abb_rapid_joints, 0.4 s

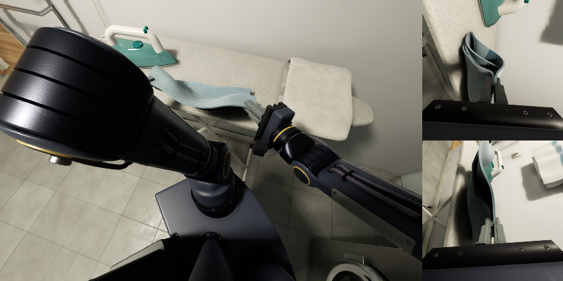R joints -33 36 30 119 -46 -24 -66, 231 273 1016, -4 97 -23, 24 23 94, 5. L joints 45 -29 -83 117 50 85 -31, 14 487 1018, 88 36 -32, 24 24 94, 5. Torso joints 408. Camera -1 57 1404, 20 39 -90, 89 -46 0
T_ROB_R: MoveAbsJ [-32.7,36.1,30.1,119.2,-45.7,-23.9,-66.5], vmax, fine, tool0;
T_ROB_R: g_MoveTo 5.0;
T_ROB_L: MoveAbsJ [45.5,-28.8,-82.8,116.8,50.3,85.4,-31.0], vmax, fine, tool0;
T_ROB_L: g_MoveTo 5.0;
Set_torso [408.1];

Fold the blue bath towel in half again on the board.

T_ROB_R: MoveAbsJ [-11.9,37.7,59.0,113.7,-68.0,-1.1,-45.0], vmax, fine, tool0;
T_ROB_R: g_MoveTo 0.1;
T_ROB_L: MoveAbsJ [63.0,-29.2,-64.6,111.7,49.5,91.6,-18.1], vmax, fine, tool0;
T_ROB_L: g_MoveTo 0.0;
